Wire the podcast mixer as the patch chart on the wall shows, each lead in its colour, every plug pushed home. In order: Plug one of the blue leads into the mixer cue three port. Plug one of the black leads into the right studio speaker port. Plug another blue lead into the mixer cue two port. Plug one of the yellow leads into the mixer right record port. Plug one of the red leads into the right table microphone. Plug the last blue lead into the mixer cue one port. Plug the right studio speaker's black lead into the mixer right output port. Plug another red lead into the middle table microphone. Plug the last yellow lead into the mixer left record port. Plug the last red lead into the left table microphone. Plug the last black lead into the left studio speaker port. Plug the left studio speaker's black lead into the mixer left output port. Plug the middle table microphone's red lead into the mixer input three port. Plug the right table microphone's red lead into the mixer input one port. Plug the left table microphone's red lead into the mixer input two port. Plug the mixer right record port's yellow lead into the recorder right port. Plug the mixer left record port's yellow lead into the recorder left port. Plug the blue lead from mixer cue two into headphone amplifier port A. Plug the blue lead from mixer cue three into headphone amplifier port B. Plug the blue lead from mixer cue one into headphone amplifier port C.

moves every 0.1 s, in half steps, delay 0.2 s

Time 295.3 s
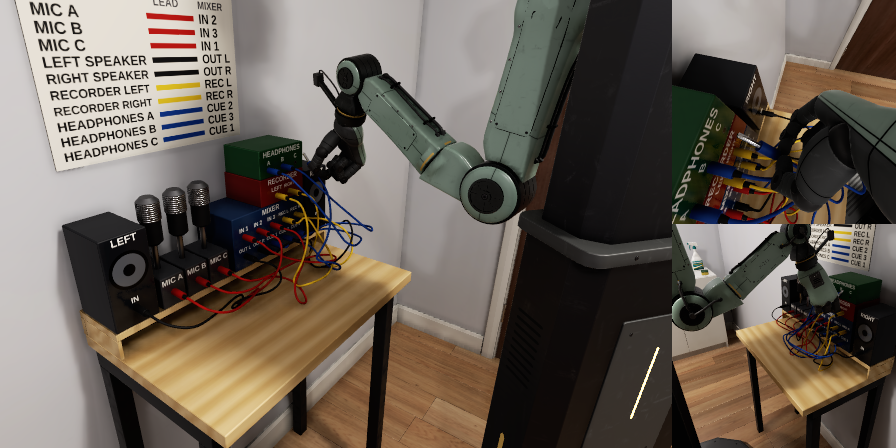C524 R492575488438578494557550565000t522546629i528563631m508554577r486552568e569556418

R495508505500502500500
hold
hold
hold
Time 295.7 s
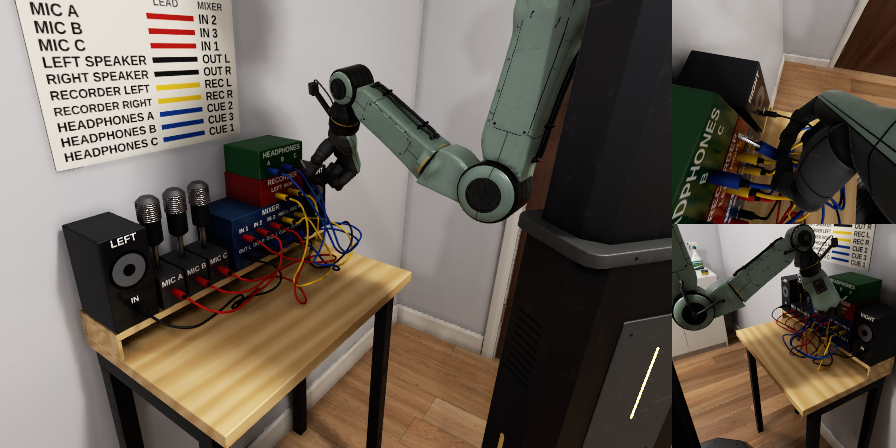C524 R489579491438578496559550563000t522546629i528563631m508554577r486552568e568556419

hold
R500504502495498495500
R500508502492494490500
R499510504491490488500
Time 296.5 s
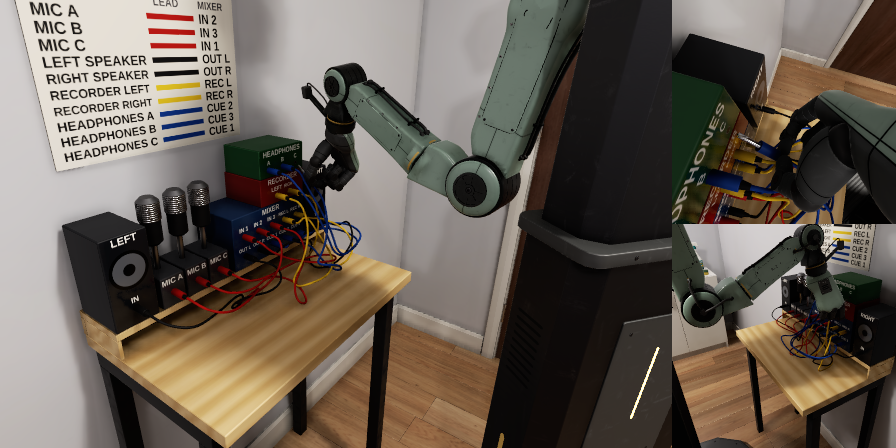C524 R490582491445582486559550564000t522546629i528563631m508554577r486552568e564555423

hold
hold
R495496503498500498500
R493494505497498497500
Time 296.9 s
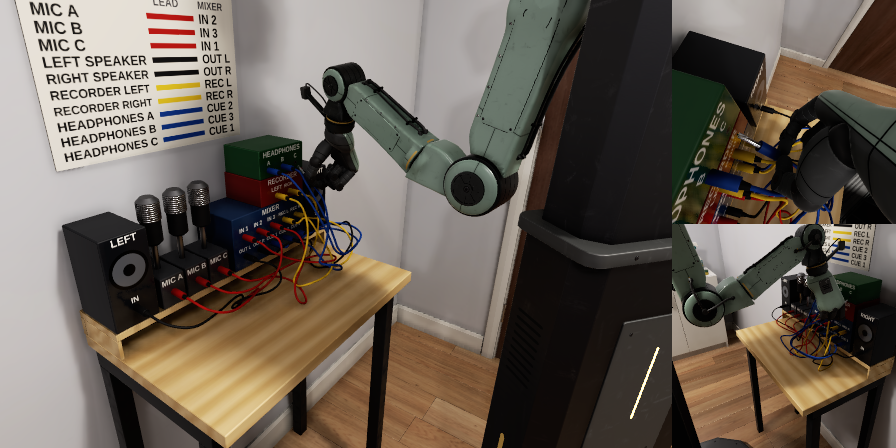C524 R490582491446583486559550564000t522546629i528563631m508554577r486552568e563555424

R492496506497498497500
R491498510497498497500
R490498508
R490498506
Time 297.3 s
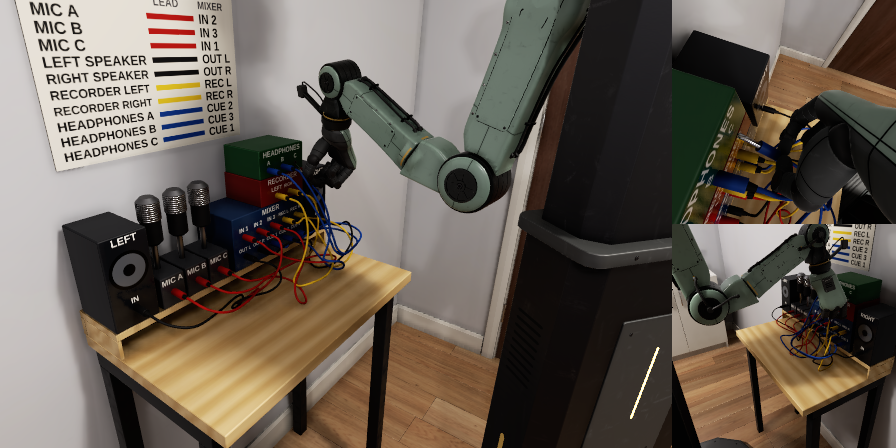C524 R488581492448583483559550563000t522546629i528563631m508554577r486552568e561555426

R490498506
R493496505502500500500
R499490504504502501500
R503482503507502504500
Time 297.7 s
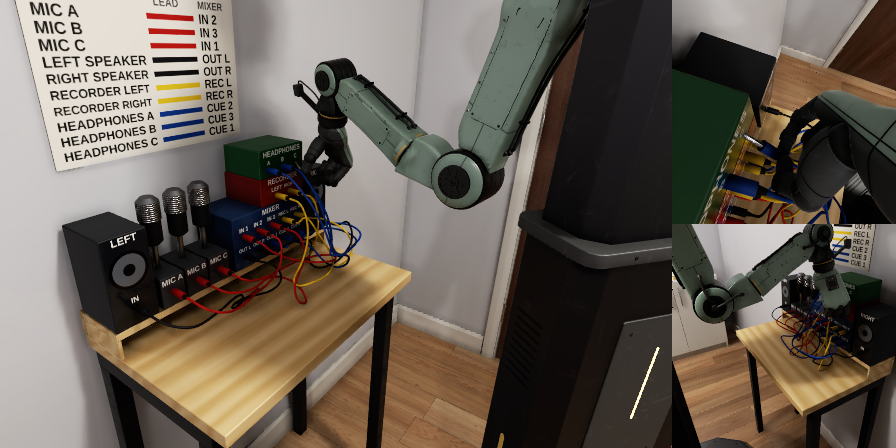C524 R487581493448584483559550563000t522546629i528563631m508554577r486552568e559554428

R503478503507502504500
R505474505507502504500
R505472505509502506500
R503472507509502506500
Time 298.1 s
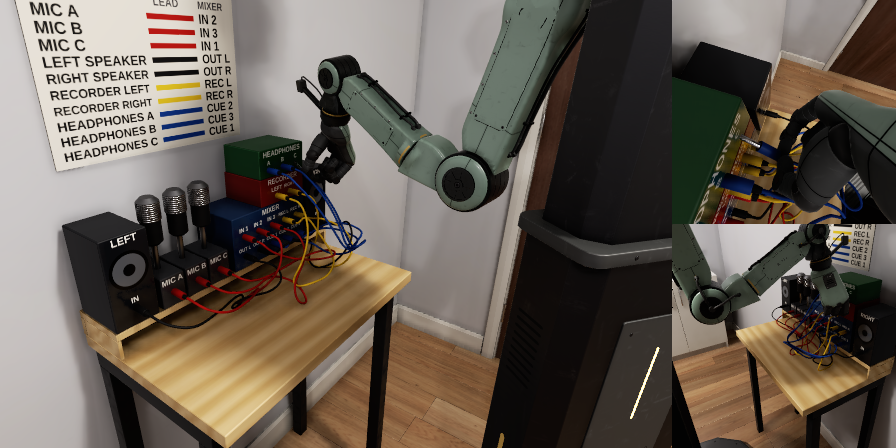C524 R488578493446583487559548564000t521546629i528563631m508554577r486552568e560554426

R501474506509502504500
R501474506509502506500
R501480504507502506500
R503486503505502503500
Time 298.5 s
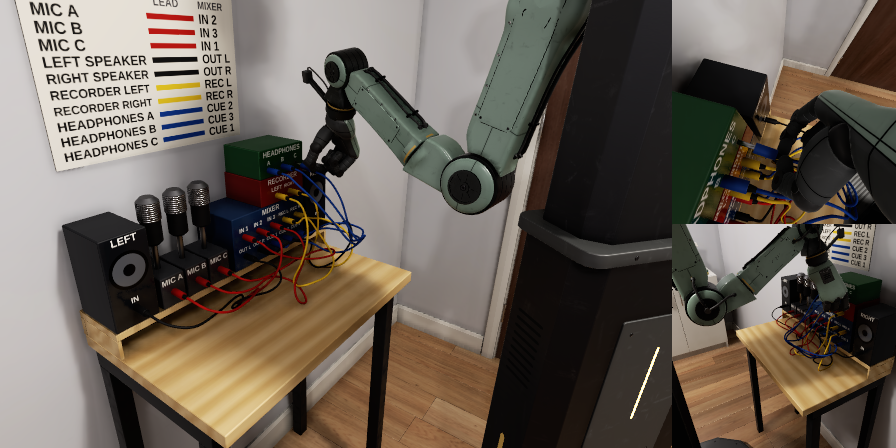C524 R490573493444582492559546566000t522546629i528564632m508554577r486552568e562555424

hold
hold
hold
R497496503
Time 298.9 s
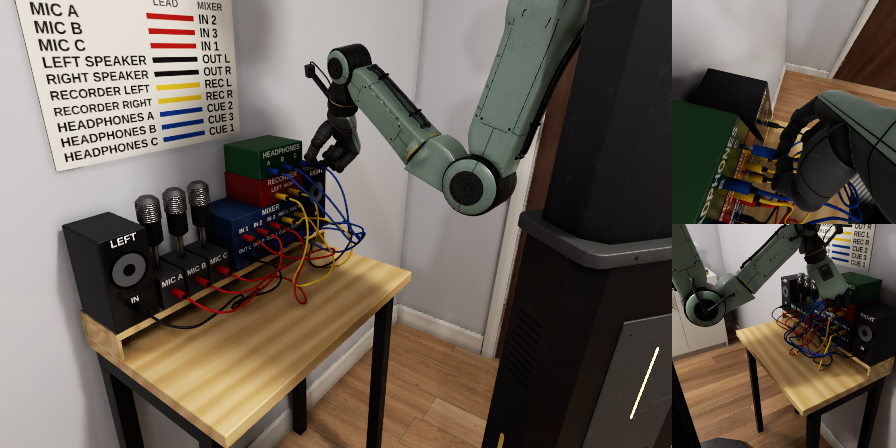C524 R490570494442581495558546567000t522546629i528565632m508554577r486552568e563555424

R492496506502500498500
R488496509505500497500
R481496512507500497500
R476496517506502501500
R471496518505502503500
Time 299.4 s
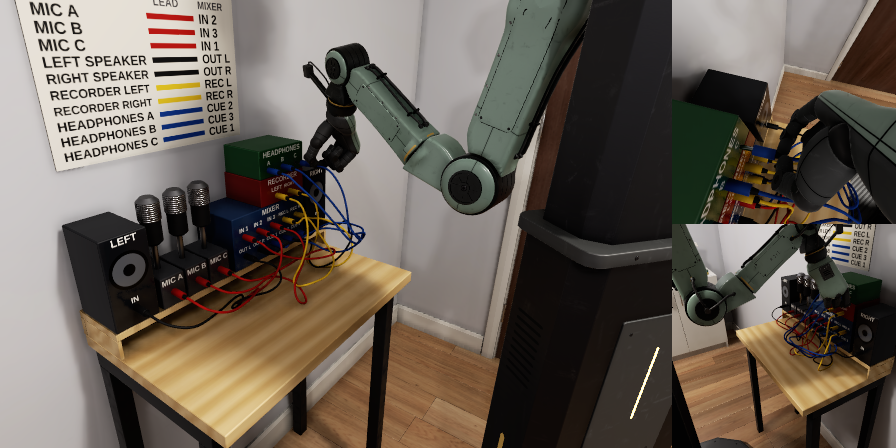C524 R490570494444582496559544567000t522546629i528565632m508554577r486552568e562555424

R471494520507502506500
R470494522
R471492520505500505500
R476492517
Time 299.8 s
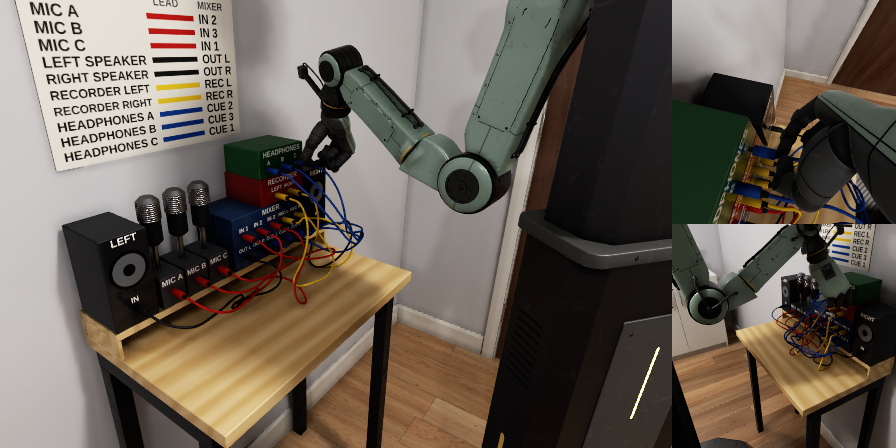C524 R487571496443582500560542568000t521546629i528565632m508554576r486552568e560555425

R476492515
R476492515503500503500
hold
hold
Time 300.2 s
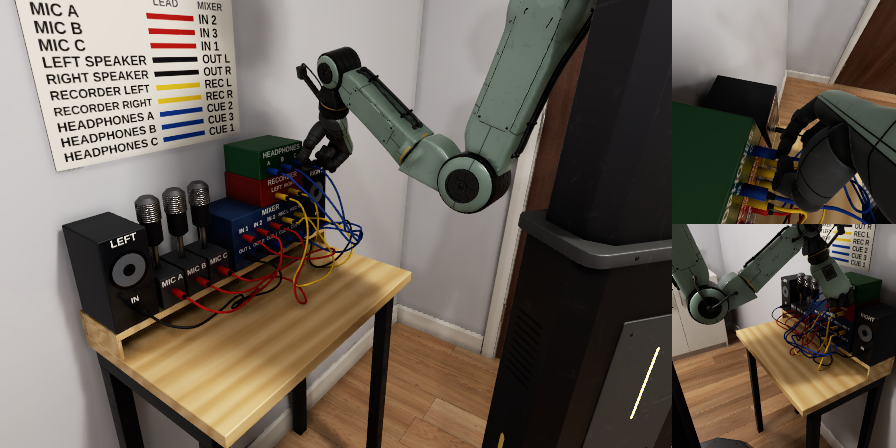C524 R486571497442582501560542568000t521546628i528565632m508554576r486552568e560554425

R480492514t502507496i499490494
R483492512t501496500i498502497m500499505r500498504
R488492508t501481501i497518499m500501508r500497508
R496496501t502480500i497524499m500499512r500499508
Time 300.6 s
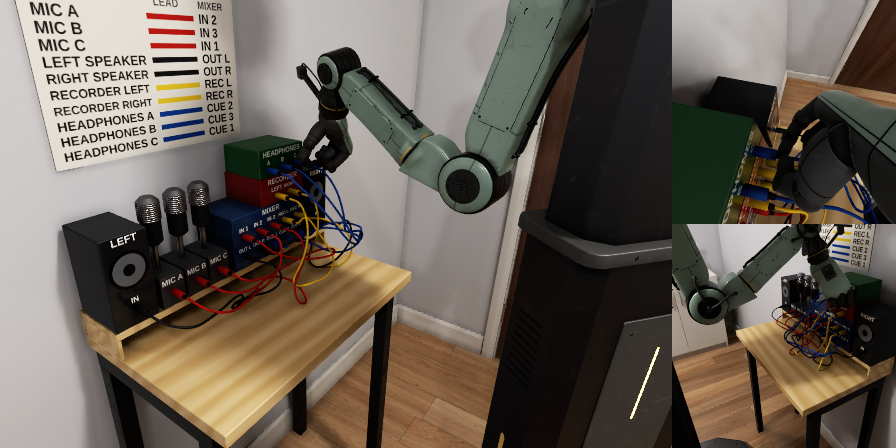C524 R485571497442581502560542568000t520546628i526565632m508554577r486552568e560555425

R505500497t500481501i496524500r500499507
R514502493i498511500r500499505
R516496491t500496500i499503500
R518490492
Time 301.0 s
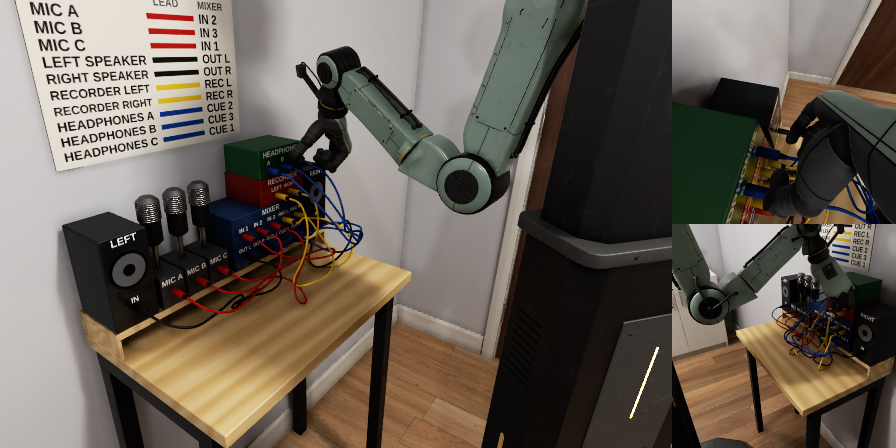C524 R485570497441581502560542568027t522525629i522590630m508552589r486549578e561555424

R520486492i500499500
R527480492
R540472487500496502500
R553462481502492502500
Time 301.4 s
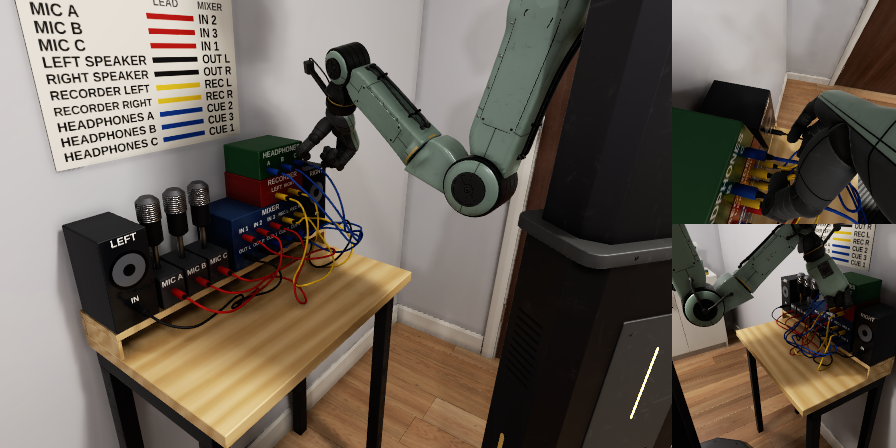C524 R490568496441581502560542569029t522523628i522590630m508552589r486548580e563555423

R566456472505488505500
R574454466506484508500
R571456467505482507500
R566462472505484507500
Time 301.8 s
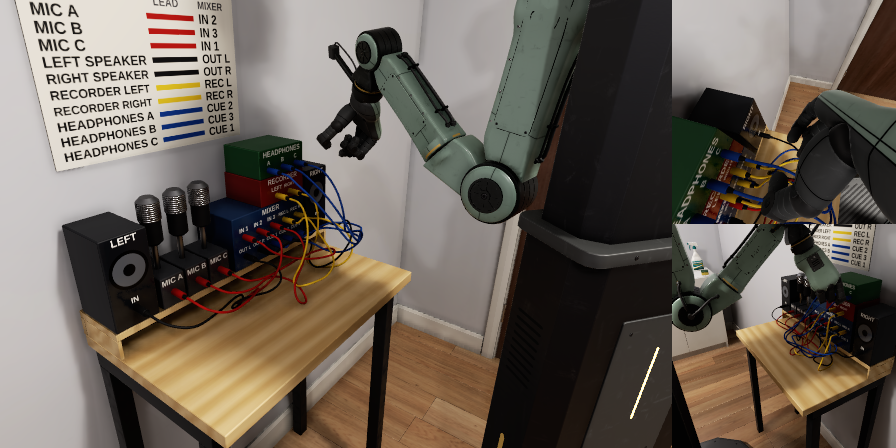C524 R502559490438579500553542574029t522523628i522590630m508552589r486548580e570556418

R548474480503488507500
R525486491501492504500
R507496497
hold
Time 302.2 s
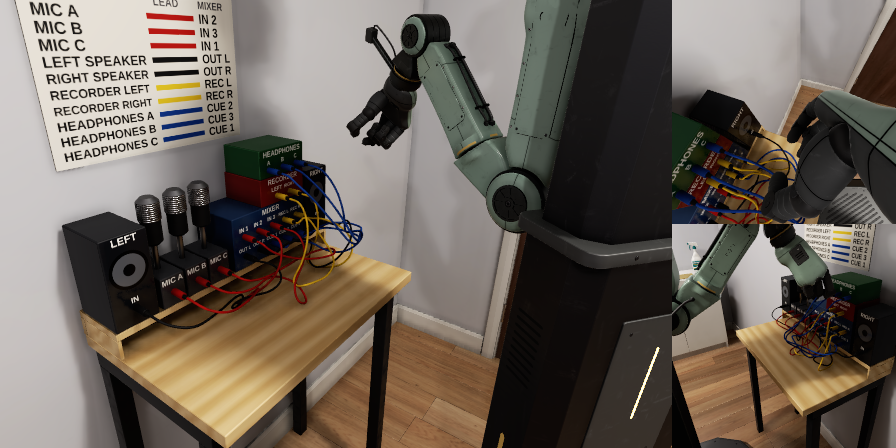C524 R515551485434575496543542580029t522523628i522590630m508552589r486548580e578557410

hold
hold
R502498500
hold
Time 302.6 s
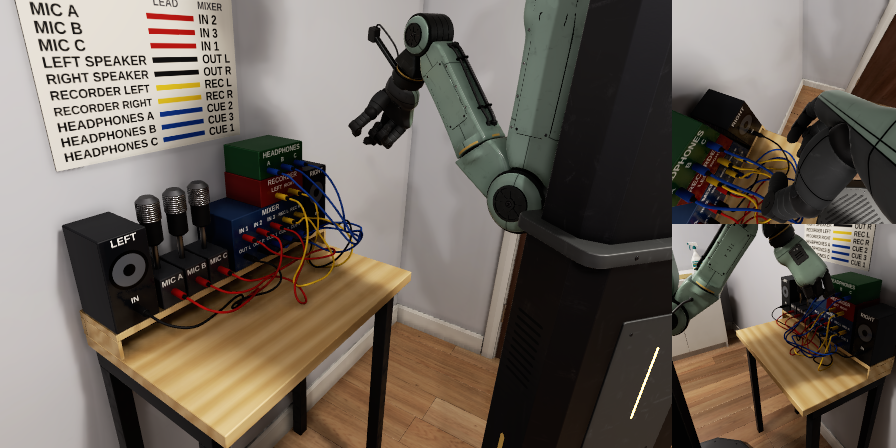C524 R515551485434575495542542580029t522523628i522590630m508552589r486548580e578557409

hold
hold
hold
hold
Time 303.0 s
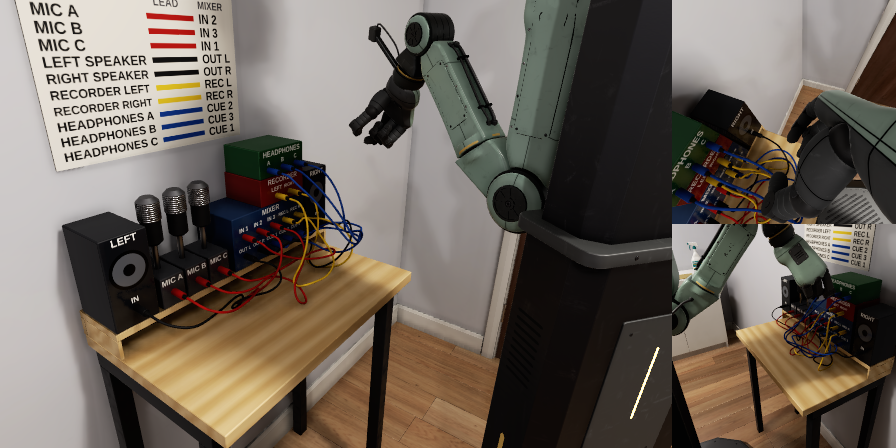C524 R515551485434575495542542580029t522523628i522590630m508552589r486548580e578557410

hold
hold
hold
hold
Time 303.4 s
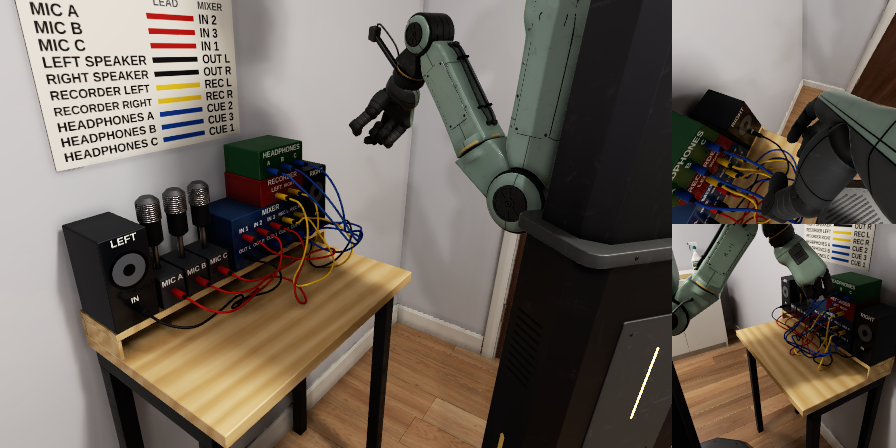C524 R515551485434575495542542580029t522523628i522590630m508552589r486548580e578557410

done
